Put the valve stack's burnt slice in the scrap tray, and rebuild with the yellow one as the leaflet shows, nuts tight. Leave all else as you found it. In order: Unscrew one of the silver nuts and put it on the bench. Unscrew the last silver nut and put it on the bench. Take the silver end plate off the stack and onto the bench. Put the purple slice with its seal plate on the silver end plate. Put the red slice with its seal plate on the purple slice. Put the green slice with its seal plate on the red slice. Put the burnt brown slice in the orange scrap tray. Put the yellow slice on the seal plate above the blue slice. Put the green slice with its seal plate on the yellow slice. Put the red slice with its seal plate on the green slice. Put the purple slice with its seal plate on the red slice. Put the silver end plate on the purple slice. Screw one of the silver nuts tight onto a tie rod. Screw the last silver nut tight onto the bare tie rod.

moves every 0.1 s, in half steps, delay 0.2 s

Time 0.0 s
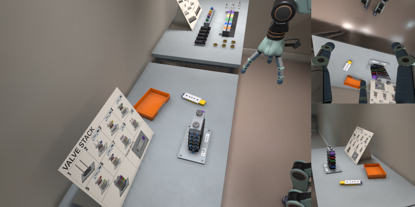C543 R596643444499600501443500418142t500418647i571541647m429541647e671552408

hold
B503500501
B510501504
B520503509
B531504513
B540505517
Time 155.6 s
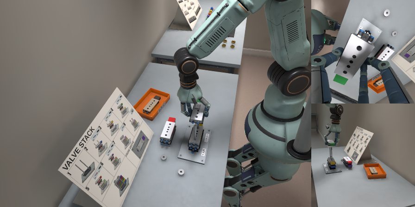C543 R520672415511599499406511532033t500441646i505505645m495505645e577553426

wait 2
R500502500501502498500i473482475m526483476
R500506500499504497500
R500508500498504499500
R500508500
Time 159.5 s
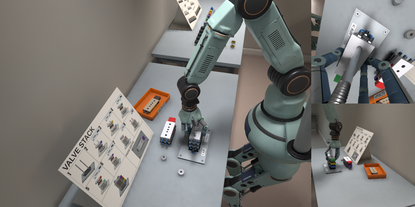C543 R520701415507600499406507534033t500442646i505506645m495506645e558564424

R502502501t500478494i505503500m494501501
Rt500489498i501501501m492501501
Rt500498501m491500501
Rt500502503m492499501
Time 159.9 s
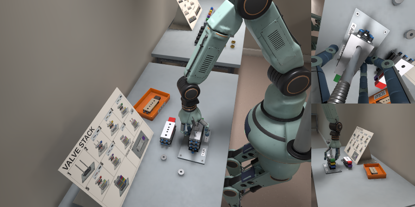C543 R520701415507600499406507534054t500421642i511509645m489508646e558564424

Rt500503502m497498501
Rm503497500
Rm510496499
Rm512498498
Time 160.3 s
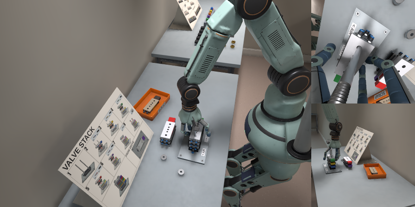C543 R520701415507600499406507534058t500422645i510509646m482507648e558564424

Rm514498496
Rm512498495
R498492499501500503500m505498496
R496480499m496498498
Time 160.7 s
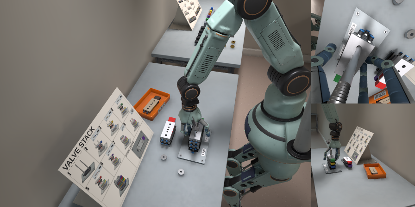C543 R520701415507600499406507534050t500423645i510509646m495507646e558564424

R498458499t500501501i500499500m492499501
R498440499t500502501m491501503
R497426501t500503501i501499500m495502502
R495424502m498501501
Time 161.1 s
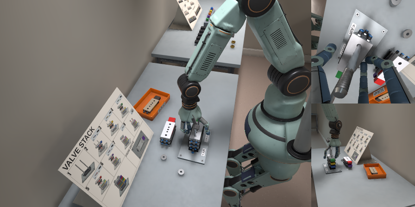C543 R519695415506600500406505534051t500423646i510508646m491505645e564559424

R485440507500500500500
R468462512
R448498520501498503500
R432524524
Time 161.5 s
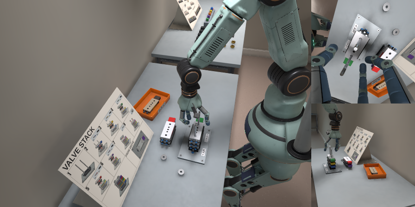C543 R517680416505600500406505534052t500426646i511507646m488506646e572555426

R424540528501498504500i501499500
R423544530500498506500t500501500
R425544531
R433538527501498504500
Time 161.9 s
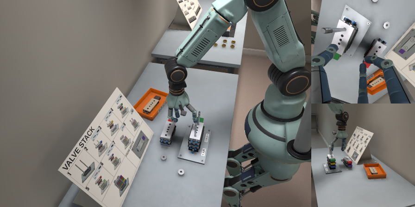C543 R502685421503600500406503533052t500426646i511507646m488506646e559563427

R451528519
R471518511501500504500
R485510505
R495502502501500503500
